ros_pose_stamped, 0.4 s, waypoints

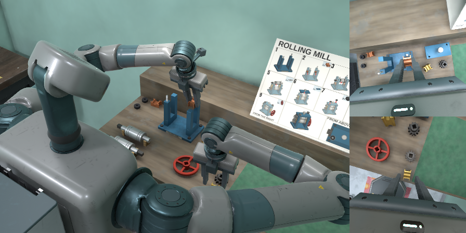R 449 -176 79, 17 3 -98, 16 -99 0, 51. L 688 53 162, 33 0 -95, 0 -100 0, 27. Base. Camera -285 -490 1008, 65 42 -64, 55 -84 1
right_pose: {position: {x: 0.4488, y: -0.1761, z: 0.0789}, orientation: {x: -0.993, y: -0.080, z: -0.087, w: 0.008}}
right_gripper: {position: 0.0505}
left_pose: {position: {x: 0.6883, y: 0.0529, z: 0.1616}, orientation: {x: 0.986, y: 0.000, z: 0.165, w: 0.000}}
left_gripper: {position: 0.0266}
base: {forward: 0.0000, left: 0.0000, turn_left: 0.000}

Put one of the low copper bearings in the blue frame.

right_pose: {position: {x: 0.4488, y: -0.1763, z: 0.0789}, orientation: {x: -0.993, y: -0.080, z: -0.087, w: 0.007}}
left_pose: {position: {x: 0.6875, y: 0.0523, z: 0.1139}, orientation: {x: 0.986, y: 0.000, z: 0.165, w: -0.001}}
left_gripper: {position: 0.0004}
base: {forward: 0.0002, left: 0.0001, turn_left: 0.000}
